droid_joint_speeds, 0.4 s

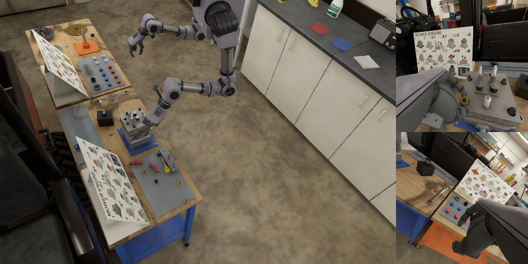R joints -16 5 125 10 -73 -7, 380 -269 158, -1 0 -100, 98 17 -1, 19, tips 15 22 124, 23 71 125, 5 43 74, -11 40 66, -27 37 60. L joints -15 7 120 -5 -68 59, 414 307 168, 23 -35 -91, -69 -71 10, 10, tips 15 -29 124, 22 -64 125, 5 -43 73, -11 -40 65, -27 -38 59. Torso joints 630. Base. Camera 526 1228 1256, -25 -57 -78, -95 29 9

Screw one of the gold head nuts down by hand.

[0.00, 0.00, 0.00, 0.00, 0.00, 0.00, 0.80, 0.000, 0.000, 0.000, 0.000, 0.000, 0.000, 0.000, 0.000, 0.000, 0.000, 0.000, 0.000, 0.000, 0.000, 0.000, 0.05, -0.28, -0.07, -0.50, -0.07, 0.39, 0.90, 0.000, 0.000, 0.000, 0.000, -0.003, 0.000, 0.000, -0.001, 0.003, 0.000, 0.000, 0.000, 0.000, 0.000, 0.000, 0.000, 0.000, 0.000, 0.000]
